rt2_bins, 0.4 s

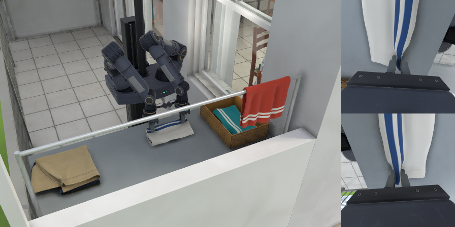R 411 -125 847, 5 0 -100, 100 1 5, 14. L 411 72 848, 5 0 -100, -100 -1 -5, 12. Base. Camera 1867 -688 2143, -72 34 -60, 43 90 0

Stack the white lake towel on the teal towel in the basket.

0 136 128 149 129 130 128 238 136 128 150 128 130 128 240 128 128 128
